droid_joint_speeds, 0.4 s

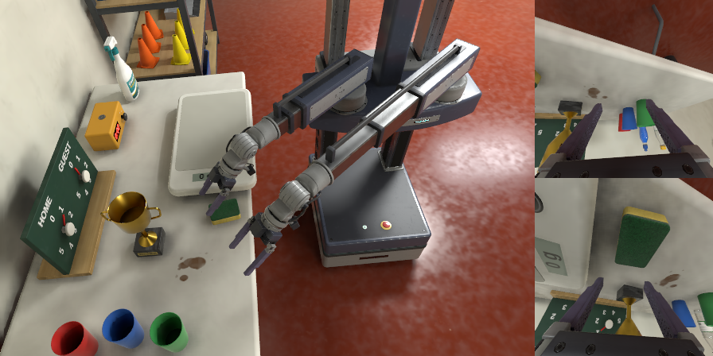R joints 51 25 25 -16 -55 27, 375 -665 78, 18 -59 -78, 96 29 0, 74. L joints -51 162 177 15 -46 -20, 588 -560 99, 30 -65 -69, 91 43 -1, 80. Torso joints 516. Camera 1046 -461 1017, -62 -1 -78, 7 100 -6

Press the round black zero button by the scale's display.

[0.34, -0.028, -0.028, 0.81, 0.28, -1.29, 0.75, 0.00, 0.000, 0.000, 0.00, 0.00, 0.00, 0.00, 0.000]
